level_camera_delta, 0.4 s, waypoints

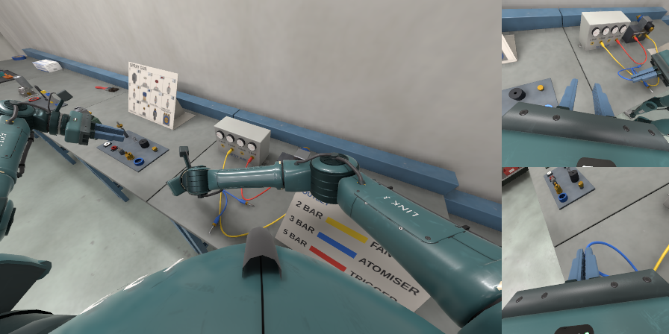R -243 458 368, -56 64 53, 73 7 68, 4. L -452 345 472, 70 59 41, 49 3 -87, 29. Base. Head 3 47. Camera 572, 0 73 68, 100 0 0

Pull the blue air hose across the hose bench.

R487574503511477501496 L500500500 B500500500 E500500
